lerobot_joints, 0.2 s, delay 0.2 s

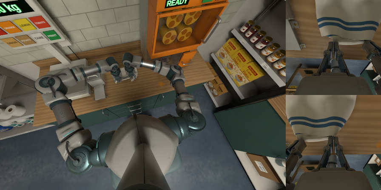R joints 73 19 -72 91 -108 101 -113, 501 -39 98, 3 0 -100, 1 -100 0, 2. L joints 101 23 -110 95 -83 73 -109, 494 64 99, 2 0 -100, 1 -100 0, 2. Torso joints 409. Base. Head -16 69. Camera 54 -15 807, 34 -10 -93, -27 -96 0
{"right_j1.pos": 73.3, "right_j2.pos": 19.2, "right_j3.pos": -72.4, "right_j4.pos": 91.4, "right_j5.pos": -108.4, "right_j6.pos": 100.6, "right_j7.pos": -112.7, "right_grip.pos": 2, "left_j1.pos": 101.1, "left_j2.pos": 22.9, "left_j3.pos": -109.7, "left_j4.pos": 95.2, "left_j5.pos": -83.3, "left_j6.pos": 73.2, "left_j7.pos": -109.2, "left_grip.pos": 2, "t1.pos": 409.5, "forward.pos": 0.0, "left.pos": 0.0, "turn_left.pos": 0.0, "pan.pos": -15.7, "tilt.pos": 68.7}

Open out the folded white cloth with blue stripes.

{"right_j1.pos": 86.8, "right_j2.pos": 23.0, "right_j3.pos": -77.1, "right_j4.pos": 103.5, "right_j5.pos": -96.2, "right_j6.pos": 100.6, "right_j7.pos": -100.9, "right_grip.pos": 5, "left_j1.pos": 110.6, "left_j2.pos": 26.9, "left_j3.pos": -105.6, "left_j4.pos": 106.9, "left_j5.pos": -79.5, "left_j6.pos": 78.0, "left_j7.pos": -102.7, "left_grip.pos": 5, "t1.pos": 413.0, "forward.pos": 0.0, "left.pos": 0.0, "turn_left.pos": 0.0, "pan.pos": -15.7, "tilt.pos": 68.8}
